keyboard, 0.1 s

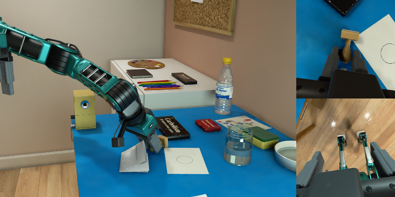R -332 188 626, 0 100 0, -50 0 -87, 94. L 18 395 833, 39 83 41, 72 0 -69, 28. Camera 415, 0 29 96, 100 -2 0

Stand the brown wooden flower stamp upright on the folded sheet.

L> x6
